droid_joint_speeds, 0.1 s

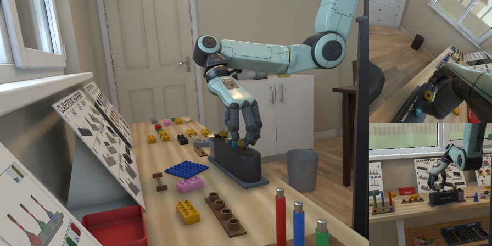R joints 22 13 88 38 -111 -98, 506 -50 115, 0 0 -100, 5 100 0, 38, tips 20 28 148, 31 85 150, 8 85 150, -13 49 75. Torso joints 705. Base. Camera 955 542 325, -42 -88 -21, -89 45 -9

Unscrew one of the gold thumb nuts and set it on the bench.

[0.10, -0.34, 0.45, 0.02, 0.57, 0.96, 0.67, 0.000, 0.000, 0.000, 0.000, 0.000, 0.000, 0.000, 0.000, 0.000, 0.000, 0.000, 0.000, 0.000, 0.000, 0.000, 0.00]
